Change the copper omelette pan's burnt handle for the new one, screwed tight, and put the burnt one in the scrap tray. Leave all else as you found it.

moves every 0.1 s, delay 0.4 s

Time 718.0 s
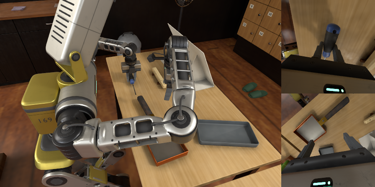C542 R528626400492599507509494599097e526594328 L487676480500600500598500521031e421622508

R497492499503514505496 L500491500
R497492499503515505500 L500491500
R497491499504515505496 L500491500
R497491499504514505500 L501491500
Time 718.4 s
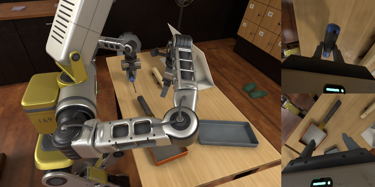C542 R527622399486598514532491594089e525590323 L487672480500600500598500521031e421622508

R498491498503514506496 L501491499
R497491498503515506500 L500491500
R498491498503515505496e498496487 L499491500
R498491499503514505500 L499491500
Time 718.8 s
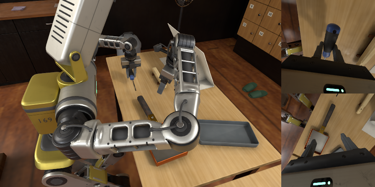C542 R525618399483596523552489585081e525590319 L487668480500600500598500521031e422621509

R498492499503514505497 L500491500
R498492499504515505500 L500492500
R498491498504515505496 L500491500
R497491498503514506500 L500491500
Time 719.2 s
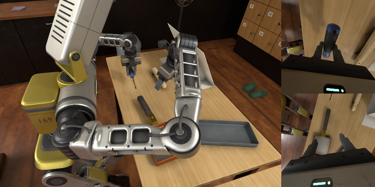C542 R524614398481593531571490570073e524590314 L487664480500600500598500521031e422620509

R498491499503514506496 L500491500
R499491499503515505500 L500491500
R499492499503514505500 L500491500
R498494499503511504500 L500493501
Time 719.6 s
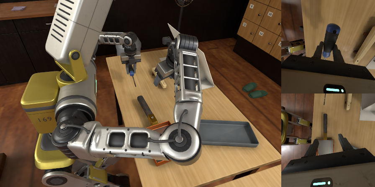C542 R523611397482590540585493552066e523589309 L487660480500600500598500521031e423618509

R499496499502507502500 L500496500
R500498500501503501500 L500498500
R500499500500501501503
hold
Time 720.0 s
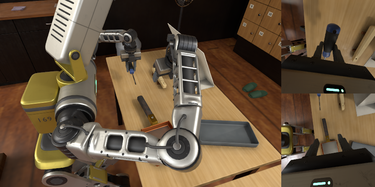C542 R522607397485586548594499533062e522588305 L487656480500600500598500521031e423616509

R500500500500500500497
hold
hold
hold
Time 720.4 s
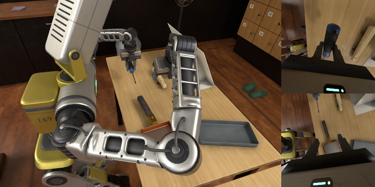C542 R522606397486585551596501526063e521588303 L487655480500600500598500521031e424616509

L508500499500501496500
L517499497500503492500
L525498496501504489500
L531497495501505486500
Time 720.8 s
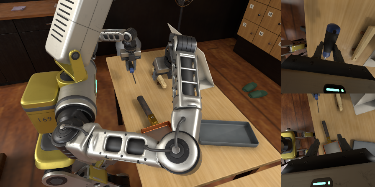C542 R522606397486585551596501526060e521588303 L487655480500600500598500521031e424616509

L533496495501506484500
L533496494501506483500
L532495494501506483500
L530494494501506484500
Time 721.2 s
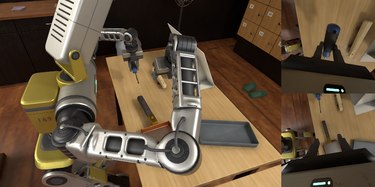C542 R522606397486585551596501526060e521588303 L494655479510600501598490518031e425612510

L529493494501506484500
L528493494501506484500
L527492494501506484500
L526491494501506484500e501502500
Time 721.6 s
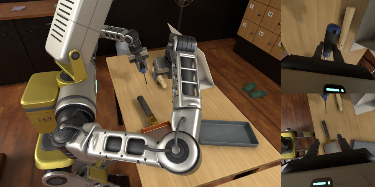C542 R522606397486585551596501526060e521588303 L508653477533595500594467509031e426606510

Re498497499 L524491494501506484500
L523491494501506484500
L522489494501506484500
L521489493501506484500
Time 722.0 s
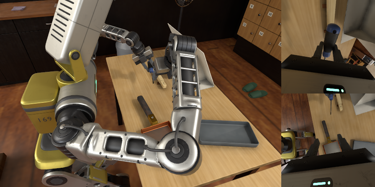C542 R522606397486585551596501526060e521588303 L520650475553584498584447500031e427602510

L520487491501506484500
L518485490501505484500
L517483489501505485500
L516481487501506485500
